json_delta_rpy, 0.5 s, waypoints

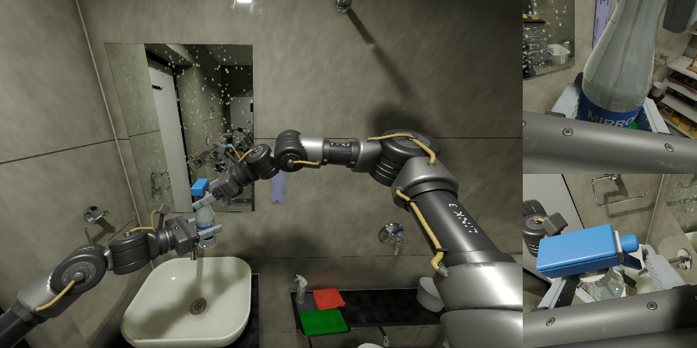R 626 -47 1388, 38 76 -53, 91 -39 9, 77. L 622 -64 1292, 36 -93 -11, -93 -36 -6, 56. Base. Head -22 20. Camera 137 -34 1626, 87 -35 -34, -37 -93 0

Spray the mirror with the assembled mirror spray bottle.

{"right": {"position": {"x": -3.4, "y": 1.2, "z": 29.6}, "rotation": {"roll": -1.7, "pitch": -4.1, "yaw": 0.0}, "grip": 0.43}, "left": {"position": {"x": 8.8, "y": -4.9, "z": 30.2}, "rotation": {"roll": -2.2, "pitch": -4.3, "yaw": 0.5}, "grip": 0.43}, "base": {"forward": 0.1, "left": 0.0, "turn_left": 0.0}, "head": {"pan": 0.1, "tilt": 0.2}}
